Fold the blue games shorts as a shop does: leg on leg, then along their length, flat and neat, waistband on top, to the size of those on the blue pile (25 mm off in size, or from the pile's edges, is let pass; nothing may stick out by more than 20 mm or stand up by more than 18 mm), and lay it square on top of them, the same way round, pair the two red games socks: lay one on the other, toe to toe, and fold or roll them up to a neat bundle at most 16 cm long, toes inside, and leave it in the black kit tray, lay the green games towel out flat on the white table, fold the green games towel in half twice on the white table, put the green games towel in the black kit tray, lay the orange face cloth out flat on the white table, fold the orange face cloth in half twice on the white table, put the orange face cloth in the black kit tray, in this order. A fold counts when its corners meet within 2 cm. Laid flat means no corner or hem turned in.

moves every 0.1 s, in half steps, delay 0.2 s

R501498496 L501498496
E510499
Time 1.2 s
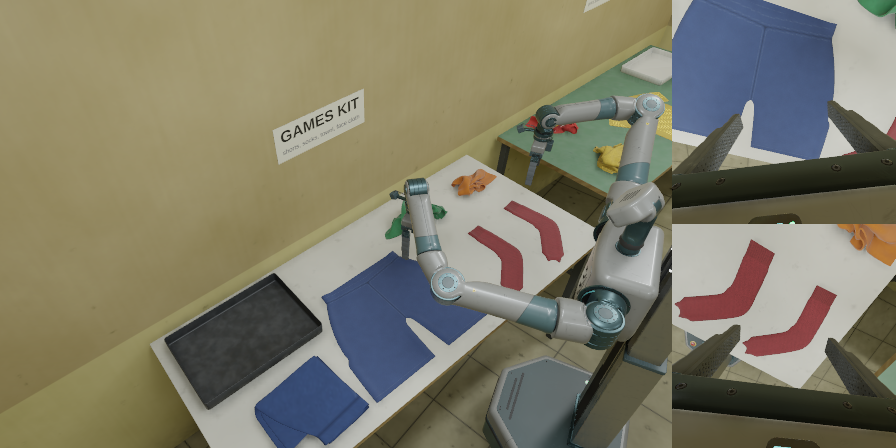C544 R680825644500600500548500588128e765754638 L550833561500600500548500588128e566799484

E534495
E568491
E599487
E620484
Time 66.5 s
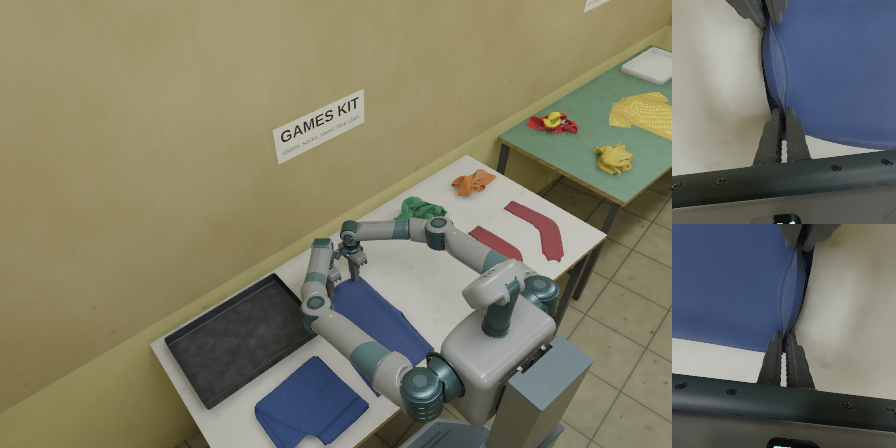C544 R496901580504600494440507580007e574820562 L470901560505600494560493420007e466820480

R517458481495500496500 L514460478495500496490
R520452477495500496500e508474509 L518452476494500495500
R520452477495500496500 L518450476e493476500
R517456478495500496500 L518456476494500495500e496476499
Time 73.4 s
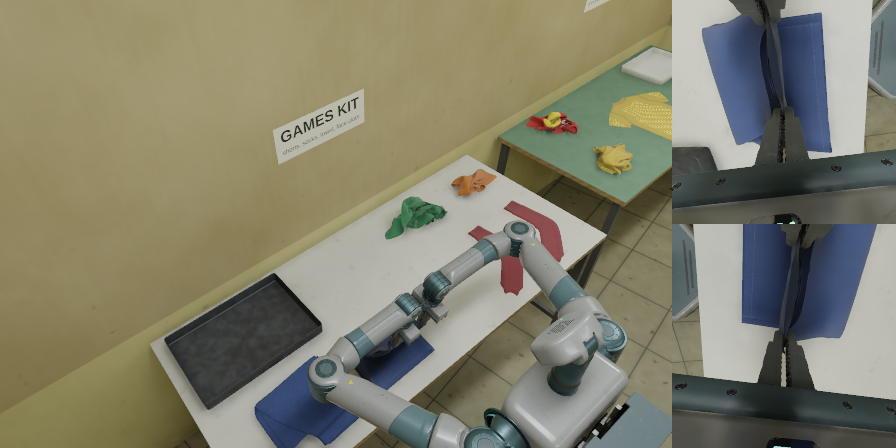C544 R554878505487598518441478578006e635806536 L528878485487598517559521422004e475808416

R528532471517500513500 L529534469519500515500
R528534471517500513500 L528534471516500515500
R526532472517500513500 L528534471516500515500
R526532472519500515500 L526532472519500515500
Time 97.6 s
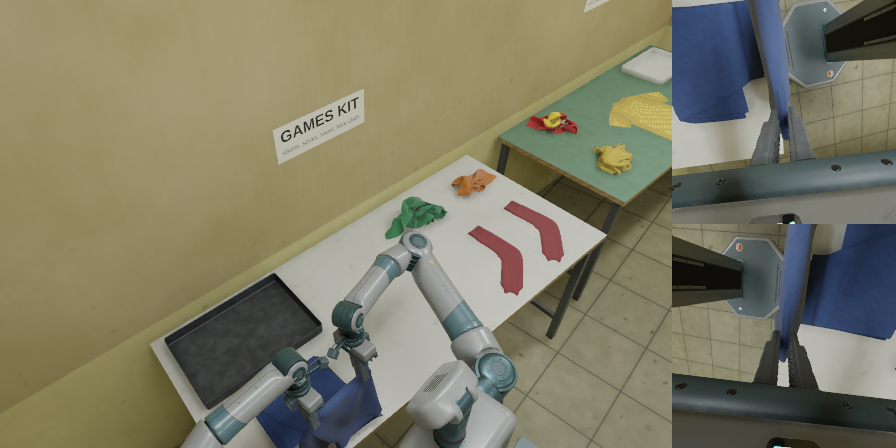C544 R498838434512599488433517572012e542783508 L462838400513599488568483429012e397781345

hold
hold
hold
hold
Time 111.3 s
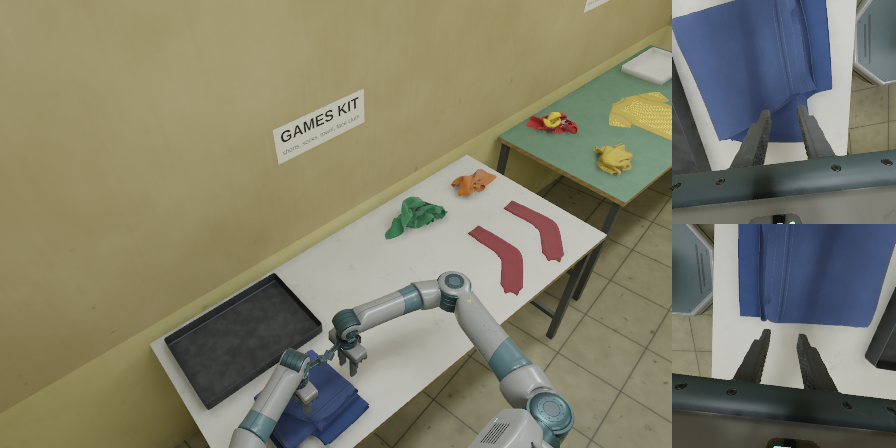C544 R486867459497600504436495576040e570800480 L450867428497600504564505424040e425792344

R512502476517498517500 L527502484517498517500
R513504471525498521500 L533504479523498522500
R516508469529498525500 L536508479527498526500
R515510467529498528500 L536510479530498526500
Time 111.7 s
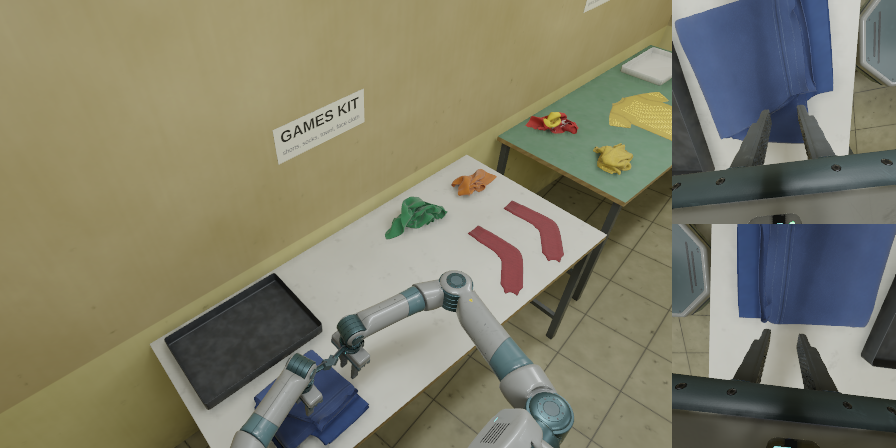C544 R487868457492599510436487575040e572800481 L452868427492599510564513425040e424792342

R513512469529496528500 L536514479530496526500
R512514470529496528500 L535514481530496526500
R512516473529496528500 L532516484530496526500
R511518474530496529500 L529516487530498529500
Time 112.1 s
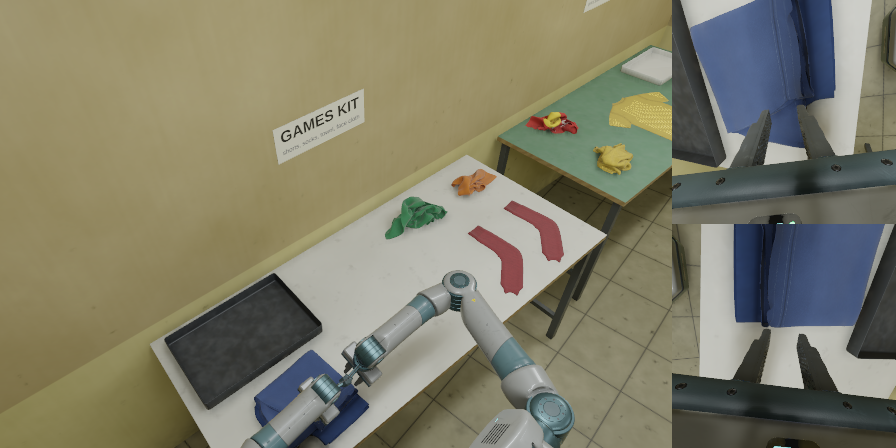C544 R490870451475593529439462569040e575802482 L459870423475592528561538431040e423793339

R509518476530498529500 L527518487530498529500e512534531
R508518480532498528500 L525518488530498529500
R507518481530498526500 L522518491530498526500
R505520486530498526500e474546486 L520520494530498526500
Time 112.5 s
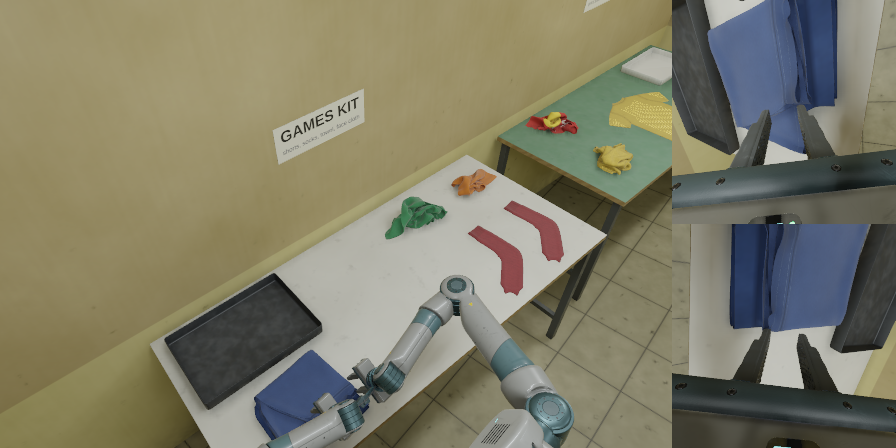C544 R491873448462582542445443561040e574807481 L463873421461582542555557439040e424797342

R504522487529498528500 L518522495529498528500
R504524487529498528500 L515526495529500528500
R505528489529500528500 L515528495529500528500
R504532490529500528500 L515532495529500528500e535574539
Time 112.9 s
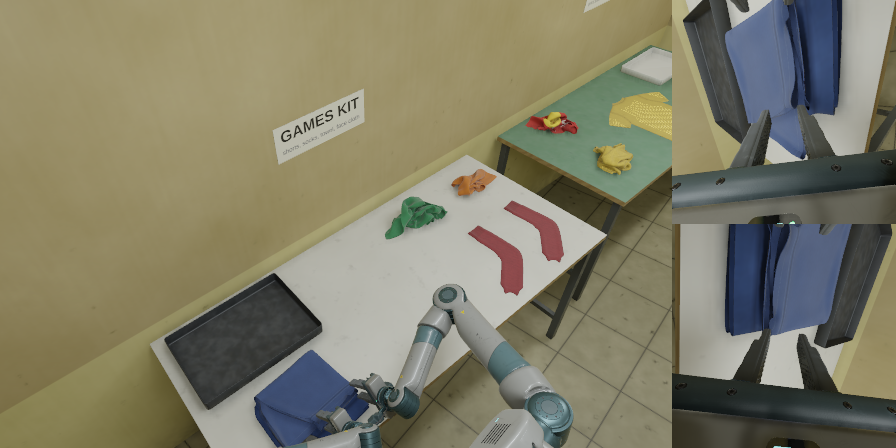C544 R492877445449567555454425548040e570815479 L466877420449567554546575451040e427807349

R503536491529500528500 L514536497529500528500e539572540
R501536493527500526500 L511536497527500526500e538570533
R503532494525500523500e492570473 L510532498525500523500e531576516
R503524494519500518500e505562480 L507524498519500518500e521568501
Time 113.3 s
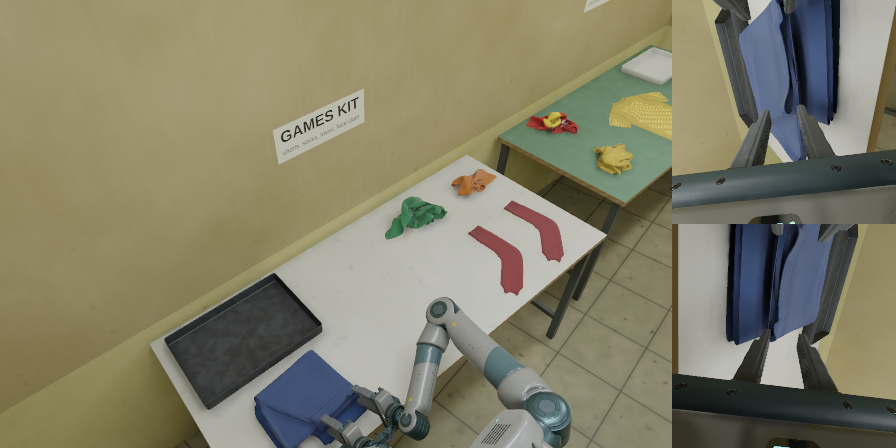C544 R492882444440548564467412535040e565826475 L468882420440548564532588465040e433819356

R503516497513500512500e514550488 L504516498513500512500e513554493
Re511528494 L504508498e505532491
hold
R501502499
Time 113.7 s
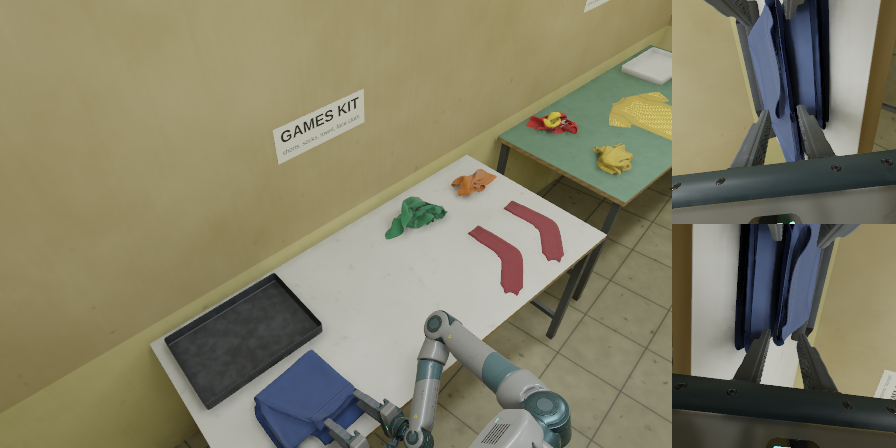C544 R493887444435532569478405524040e565837471 L469887420435532569522595476040e438830357

hold
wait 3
L500500500
hold
hold
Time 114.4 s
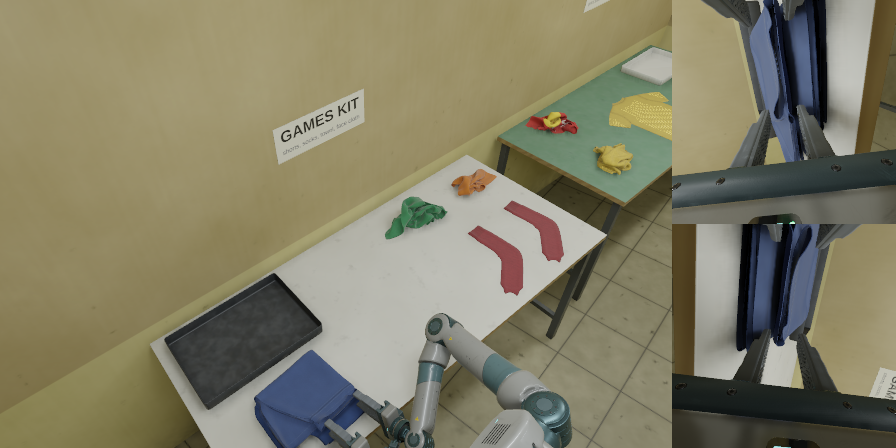C544 R493887443435530570479405522040e566839470 L469888420435531569521595477039e438833357

R494500506e510502504 L493500507
R489500512499500499500e517504505 L486500514e490502485
R482500519e523506508 L481498520499500499500e487506476
R479500522499500499500e523504508 L479500519e487508473
R479500522 L479500519
R481500520499500499500 L482498519
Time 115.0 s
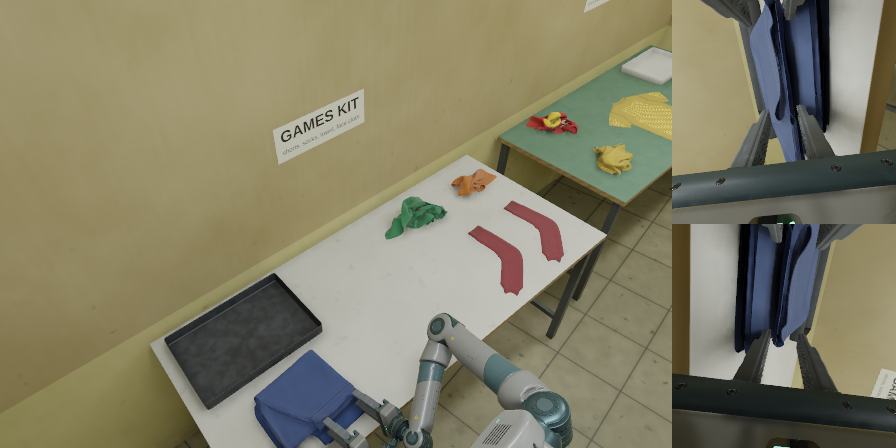C544 R491887445435531569479405523039e568840471 L468888422435531569521595477039e437833355

R482498519 L483496517499500499500
R485494516499500499500 L485494516
R488488513497500497500 L486488512497500497500
R490482507 L493482507497500497500
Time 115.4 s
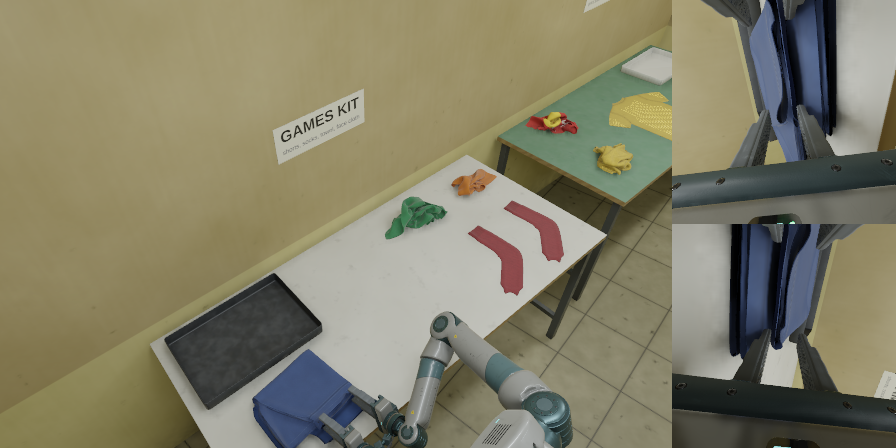C544 R488887448435532569478405524040e570839472 L465888425435532569522595476040e435832353

R493476504497500497500 L496476504497500497500
R496476502497500497500 L497476503497500497500
R499482501 L497482503
hold
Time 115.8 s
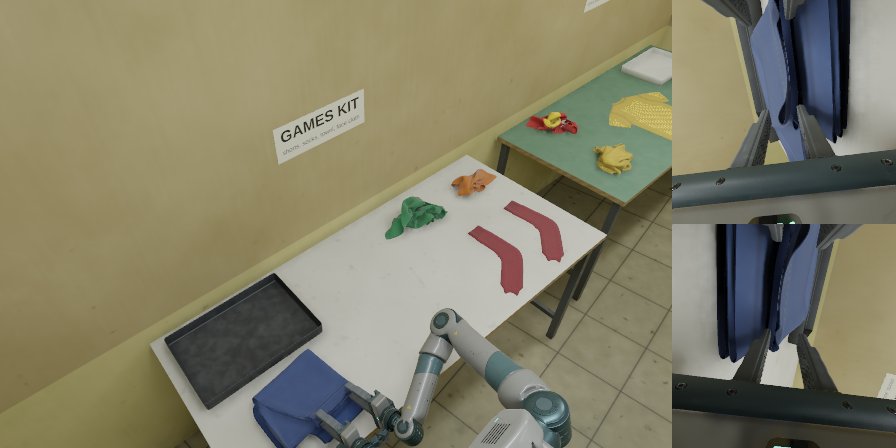C544 R486885450436535569476406525040e570836474 L463885427436535568524594474040e433829352

hold
hold
hold
hold
R500498500
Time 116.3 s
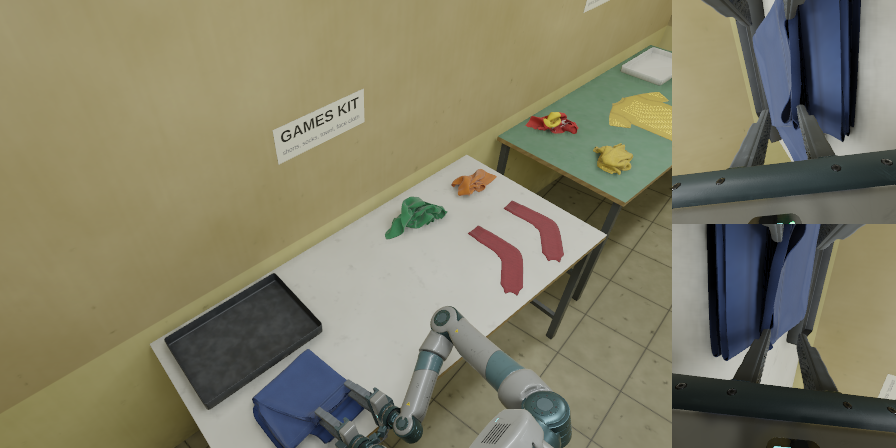C544 R486883451436535568476406526040e570835474 L462883427436536568524593474040e433828352

R499500501
hold
hold
R501498499
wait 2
R503498497497500497516 L501498499497500497516
R503498497496500496500 L503498497496500496500
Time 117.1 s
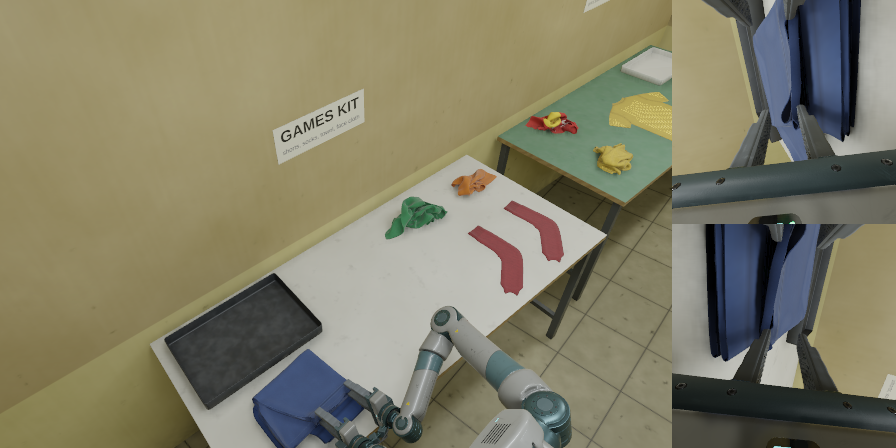C544 R486884451436535568476406526040e570835474 L462884427436536568524593474040e433828352

R504496496490500490500 L504496496490500490500
R506498494486500486500 L506498494486500486500
R507498493481500482500e506468514 L506498494481500482500e484468490
R508500491478500479500 L504500493478500479500
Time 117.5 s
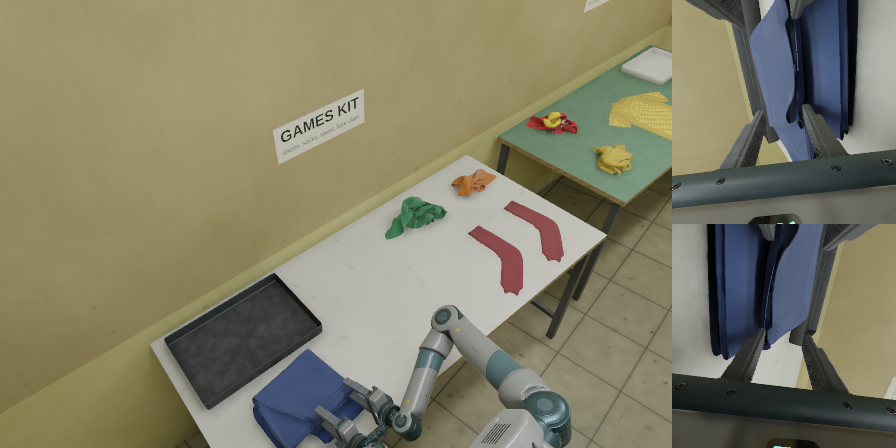C544 R486883451438542567472409530056e571833475 L463883427438542566528591469056e432826351

R507500493475500477500 L506502494475500477500
R507504493473500474500 L506504494473500474500
R503506494470500471500 L506506494470500471500
R501508496468500470500 L504506496468500470500
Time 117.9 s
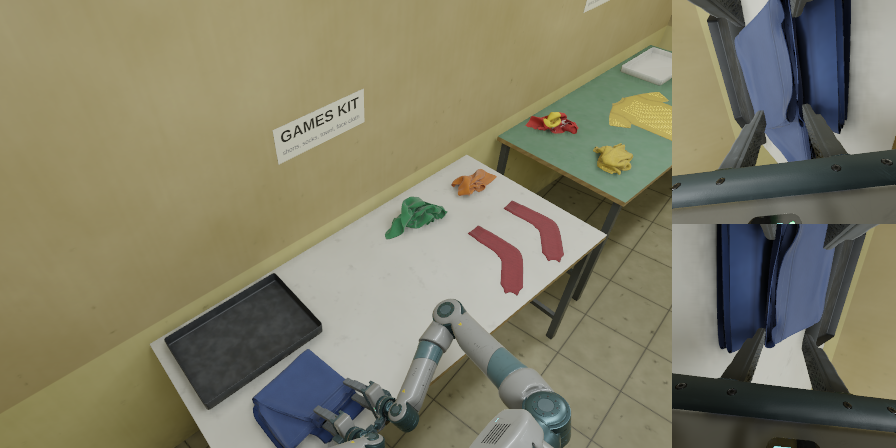C544 R487884450445558560460419542056e572828477 L463884426444558559540581457056e429820349

R500508497465500470500 L501508499470500468500e485460483
R499508499465500470500 L500508500470500468500e487462485
R496508502467500471500 L499508501470500468500e490460490
R494508500468500470500e499466507 L500508503467500468500e491470495
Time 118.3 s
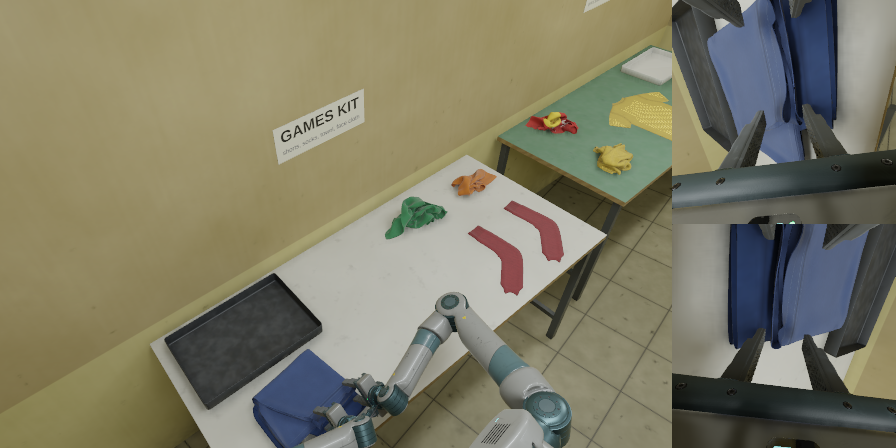C544 R487886450457577547447437556056e573822479 L463886426456577546553564444056e427814346

R493506502468500470500e492468503 L497506506467500468500e496474499
R493506502467500468500 L497506506467500468500
R493506502465500470500 L496506504470500468500
R494506503467500471500 L497506506470500468500
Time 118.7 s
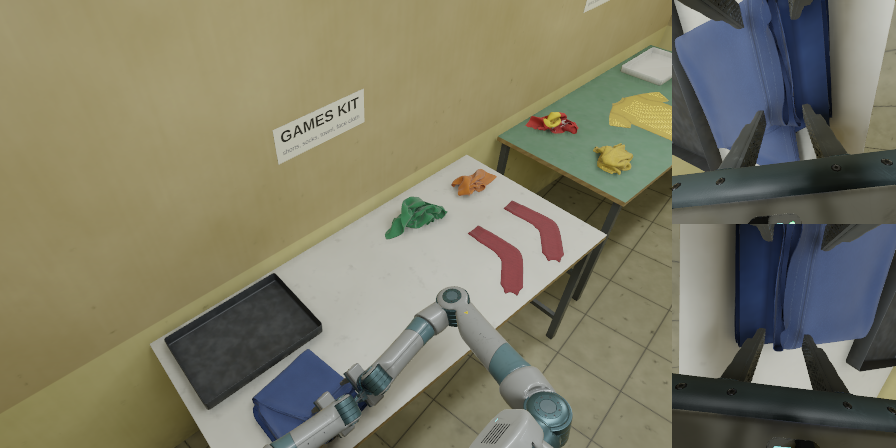C544 R486888450472591531438459567056e572816480 L463888427471591529562541433056e426809346

R494506503467500471500 L496506504470500468500
R496506502468500470500 L499506504468500470500
R496506502470500471500 L500506503468500470500
R497506500471500472500 L501506501471500472500
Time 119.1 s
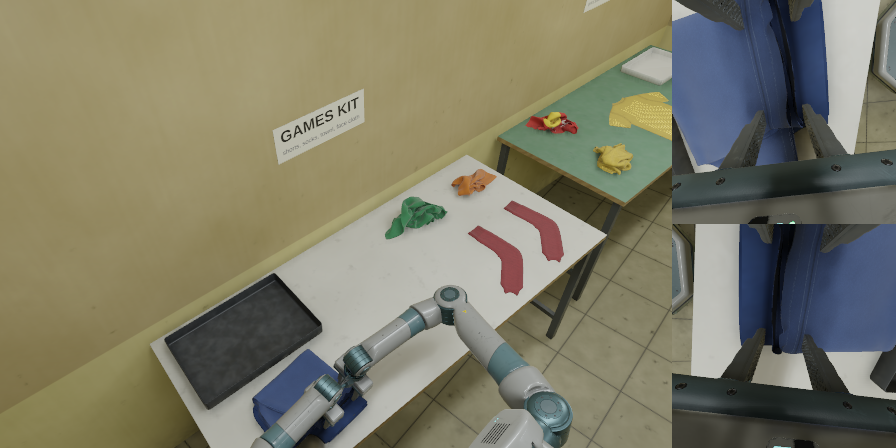C544 R485889451487598514433481572056e570815479 L462889428487598514567519429056e427808347

R499506499474500478500 L500506500475500477500
R500506500478500482500 L500508500480500481500
R500506500486500486500 L500506500486500486500
R501506499490500490500 L500504500490500490500
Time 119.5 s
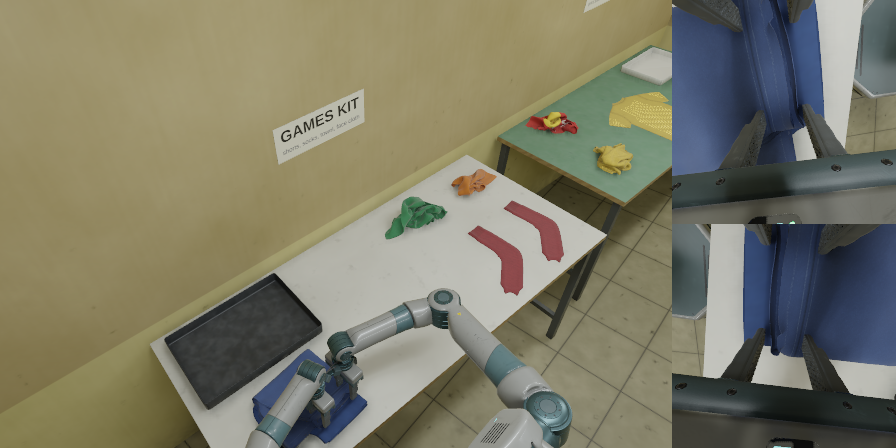C544 R484890451503600497432504573056e564815477 L461890428502600497568496427056e429809351

R501502499 L501502499
hold
L501500499
hold
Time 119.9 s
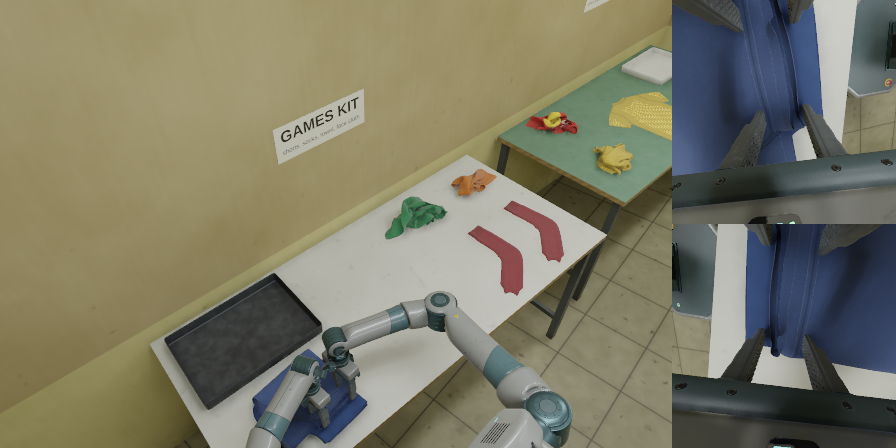C544 R484891451508599491432512573056e562817475 L461891429508599491568488428056e431811354

hold
R501506499504500504500 L500506500504500504500e500500500
R501512499507500507500 L501512499507500507500e497502494
R501512499 Le497502494
Re496500499 L501508499
hold
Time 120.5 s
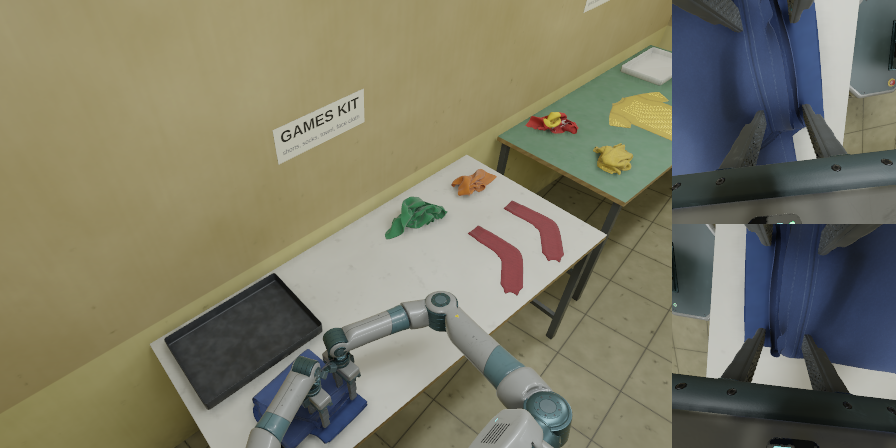C544 R484892451505600494432508573056e563817476 L461892429506600493568491427055e430811353

hold
hold
hold
R496506504497500497482 L494504506498500496490
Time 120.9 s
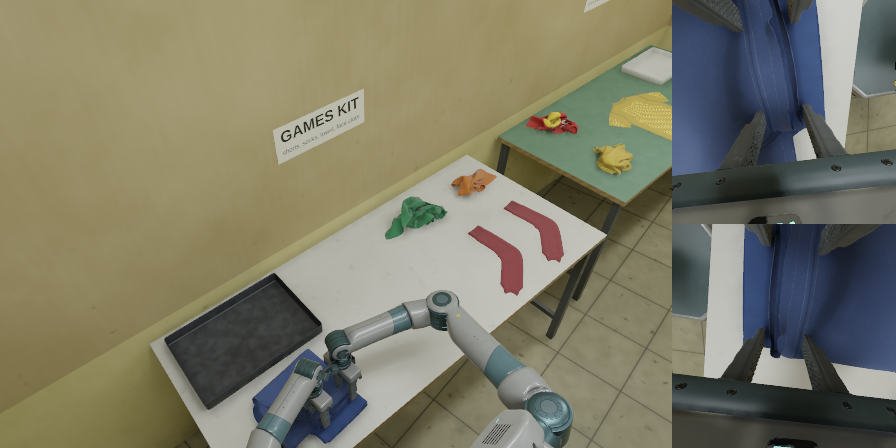C544 R484892451505600495432507573056e563816476 L461892429505600494568493427055e430811353

R490506510496500496500 L490504510497500494490
R490506510496500496500 L490504510497500494490
hold
L497506503499500499500
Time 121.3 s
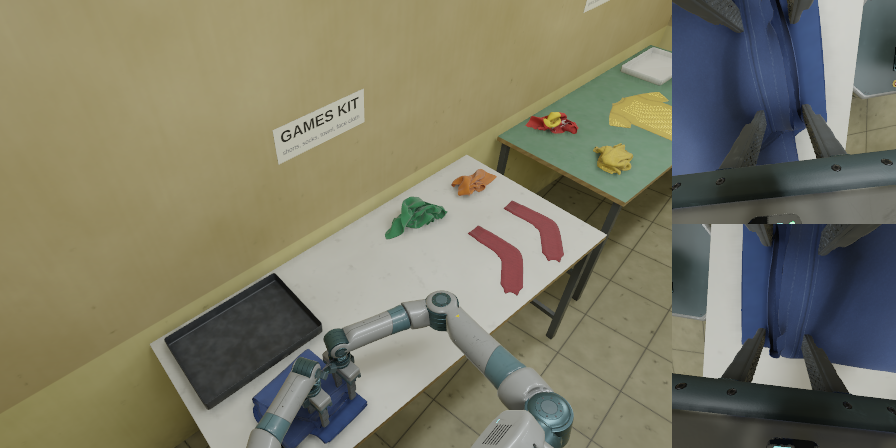C544 R483892452505600493432509573055e562816475 L461892430506600494568491427055e431811354

hold
L501504499499500499493
L501504496
L503504494499500499497
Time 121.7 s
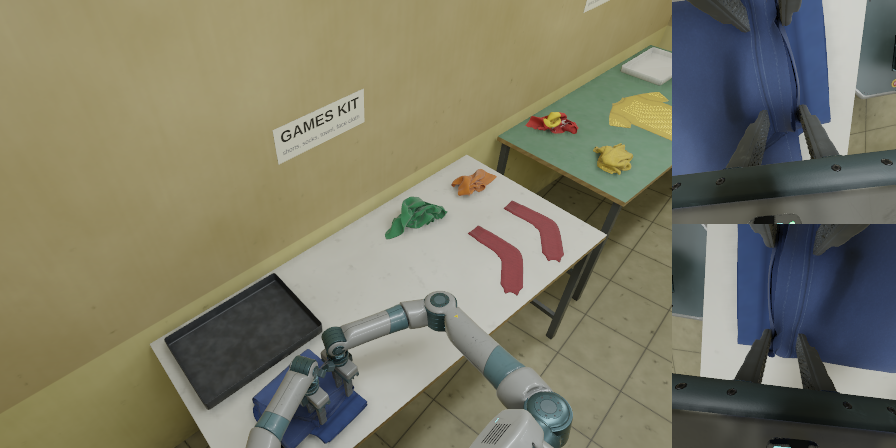C544 R482892453506600493432509573038e561816475 L460892431507600493568491427039e431811354

hold
hold
hold
R497504503500500497490 L496504502499500499490
R492504509500500497490 L490502507497500500490
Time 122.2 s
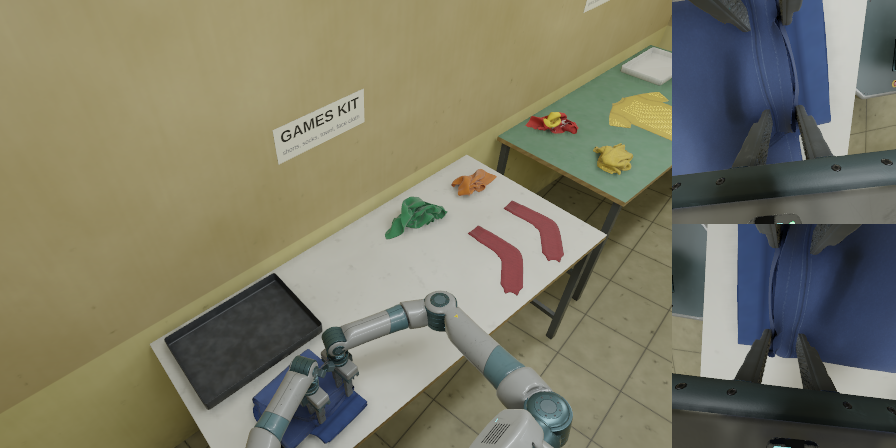C544 R482892453506600493432509573038e561816475 L460892431507600494568491427036e431811354

R492504509500500497490 L490502507497500500494
hold
R500504503 L497504503500500500500
hold
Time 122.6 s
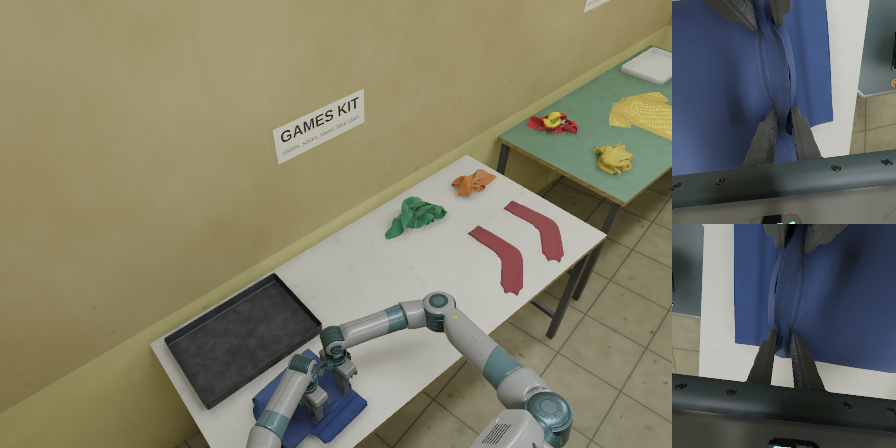C544 R481892454507600493432510573021e560816474 L459892431507599492568490428021e432811355

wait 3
R496502504500500500490 L494502503500500500490
R493502507500500500490 L492500506500500500490
R493502507500500500494 L492500506500500500490
R497502506500500500494 L494502503500500500494
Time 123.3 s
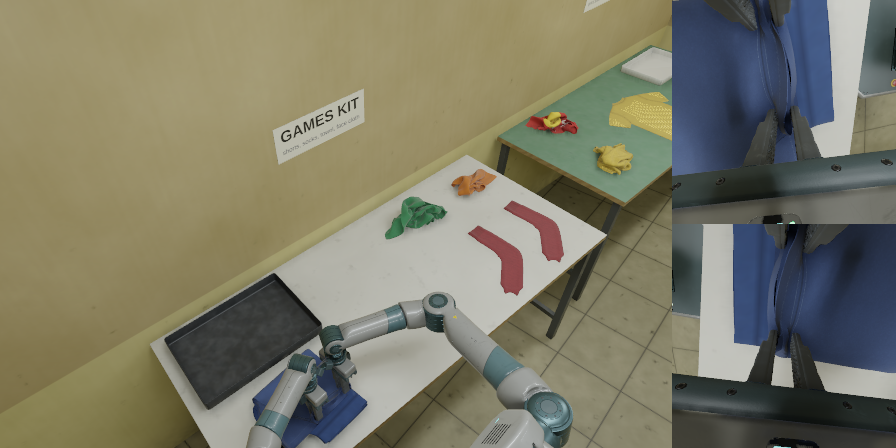C544 R481892455507600493432510573011e560816474 L459892432507599492568489428020e432811356

L497502500501500501494
hold
L499502499
hold
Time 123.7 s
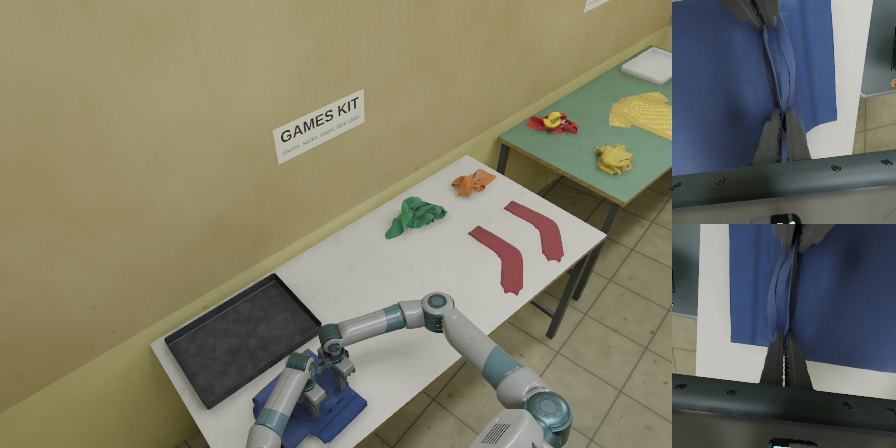C544 R480892456507599492432510573004e559816474 L458892433508599492568489427007e432811356

hold
R501498501503500500500 L497498500500500503500
R500490503506500503500 L494490503502500504500
R496476507509500505500 L492476506507500507500
R492462512512500511500 L488462510512500511500
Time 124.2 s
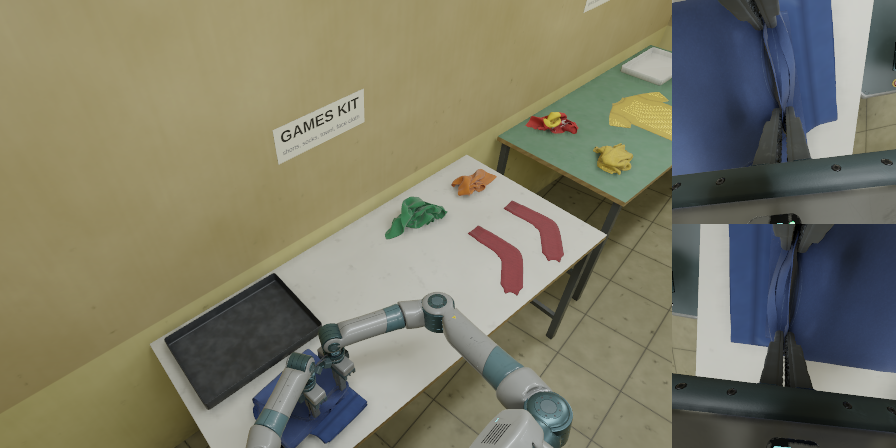C544 R480891456507599492432510573004e559816474 L458892433507599493568490427007e432811356

R486448514513500512500 L485450513513500512500
R483440517514500514500 L482442519514500514500e496462499
R479438522513500512500 L479438522513500512500e497456500
R477438525512500511500e496462502 L477438525513500512500
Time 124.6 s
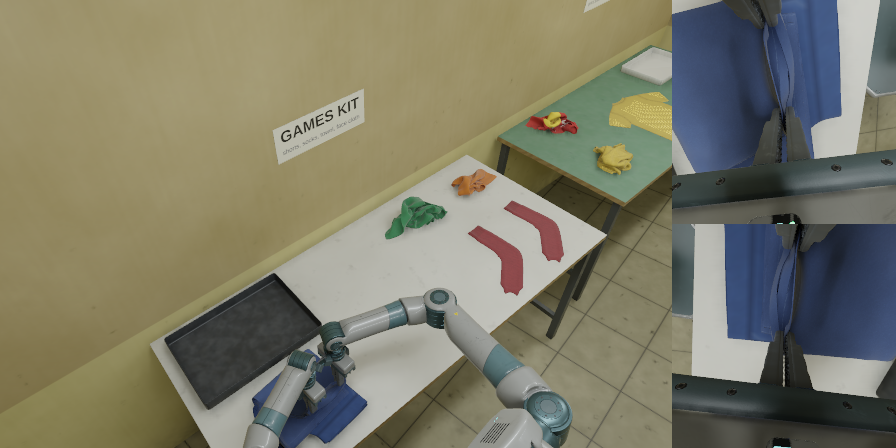C544 R477884458500600500432500573004e561811476 L455884436500600500568500427007e431806354

R474438527512500511500 L474438527512500511500
R472438529512500511500 L472436529512500511500
R472440529510500510500 L471438528510500510500
R472440529510500510500 L472438529510500510500
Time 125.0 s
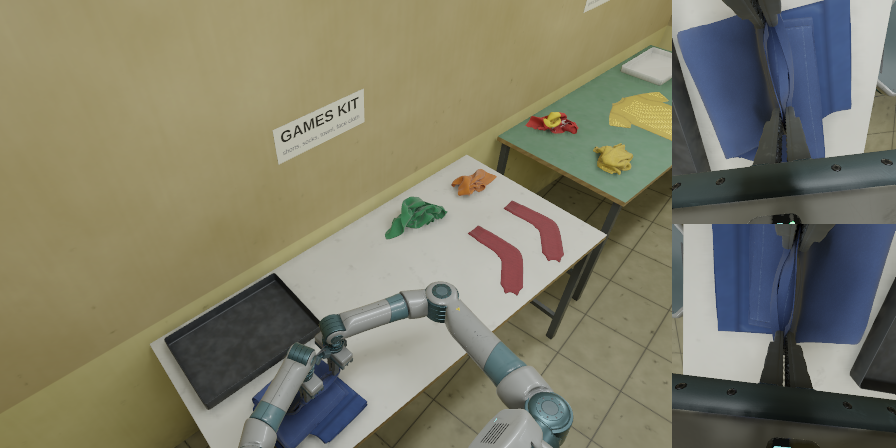C544 R474875462494600506432492573004e561806476 L451875440494600506568508427007e430800354

R472440529510500507500 L472440529509500508500
R472442529509500505500 L472440529507500507500
R472440529507500507500 L472440529507500507500
R472442529507500507500 L472442529507500507500
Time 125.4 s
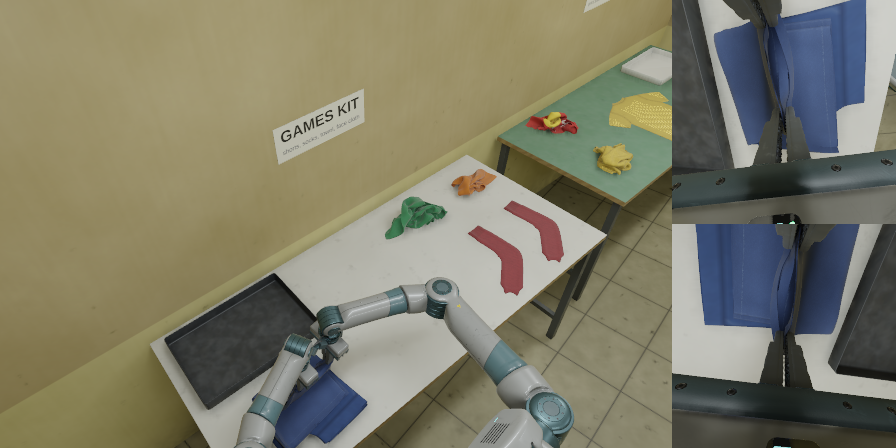C544 R469865468489599511433484572004e560801476 L446865445489599511568516428007e431794355

R471442530507500507500 L472442529507500507500
R471442530506500506500 L471442530506500506500
R471442530506500506500e480466486 L471442530506500506500
R472442529506500506500 L471442530506500506500
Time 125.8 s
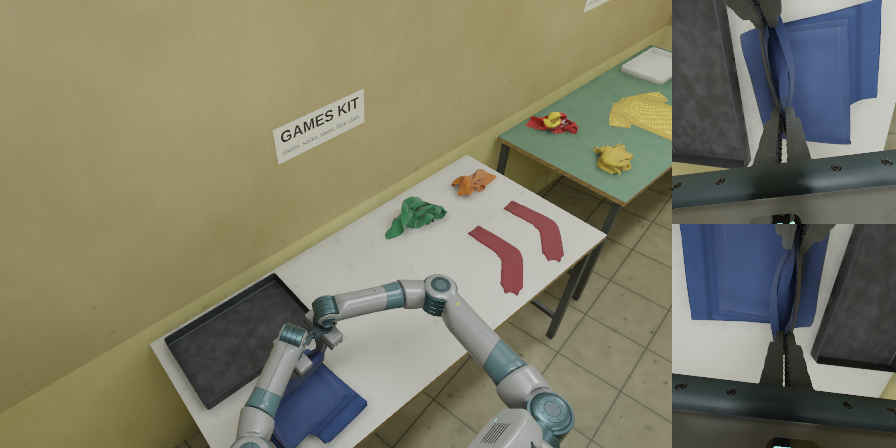C544 R464856473486598515433479572004e558796475 L441856450486598515567520429007e432790356

R474440530507500504500 L472440529506500506500
R475442529 L474442527
R472440529503500503500 L474442527
R474444527503500503500 L472442526503500503500
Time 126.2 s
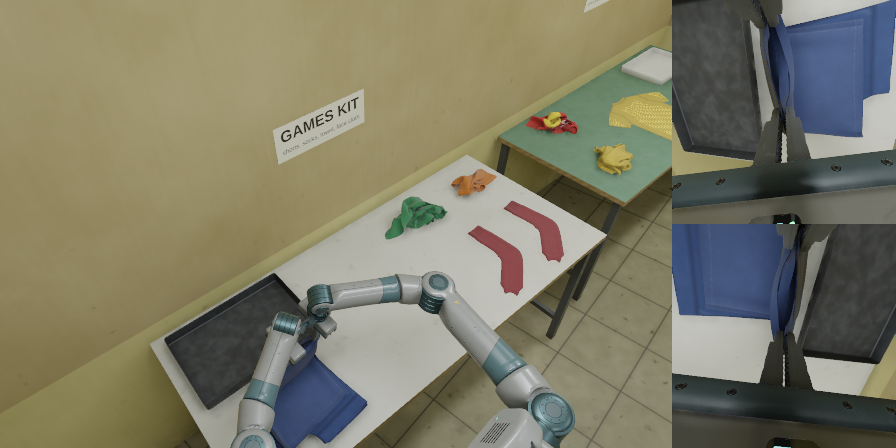C544 R458845479483597518434476571004e554789472 L436845456484597518566524429007e435784360

R475446526 L475446526
R479452522 L479452522
R485462516 L485462516
R490474510 L490472510
